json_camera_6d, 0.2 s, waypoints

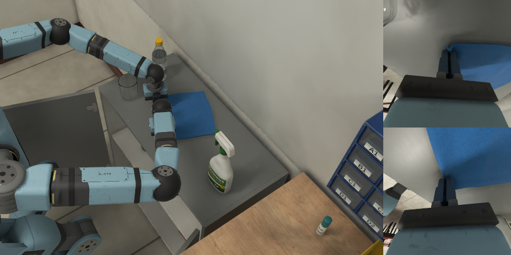R -115 37 1674, -4 60 80, 98 -14 15, 3. L -150 -106 1781, -3 60 80, 98 -15 15, 3. Camera 2178, 4 -60 -80
{"right": {"position": [-0.115, 0.037, 1.674], "rotation": [-0.203, -0.789, 0.580, 0.979, -0.142, 0.149], "gripper": 0.003}, "left": {"position": [-0.150, -0.106, 1.781], "rotation": [-0.207, -0.783, 0.587, 0.978, -0.146, 0.150], "gripper": 0.003}}

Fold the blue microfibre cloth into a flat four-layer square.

{"right": {"position": [-0.114, 0.042, 1.656], "rotation": [-0.237, -0.778, 0.581, 0.971, -0.169, 0.170], "gripper": 0.005}, "left": {"position": [-0.156, -0.100, 1.762], "rotation": [-0.240, -0.777, 0.581, 0.970, -0.173, 0.170], "gripper": 0.000}}
